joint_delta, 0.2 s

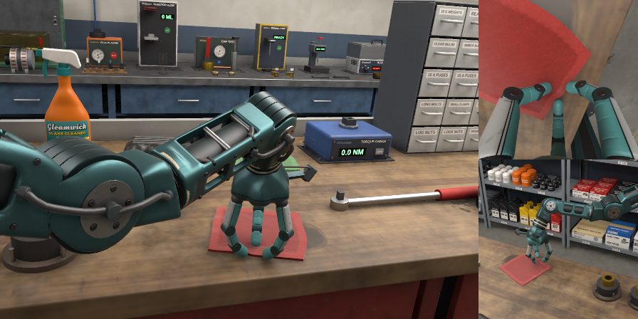R joints -32 57 47 25 -71 140, 587 367 917, 1 1 -100, -34 -94 -1, 29, tips 0 -22 152, 20 12 152, -20 11 153. Torso joints 644. Camera 370 -221 1288, 27 90 -33, 96 -27 6

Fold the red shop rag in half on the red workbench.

R500502491500503498471t500517491i477487487m523487486
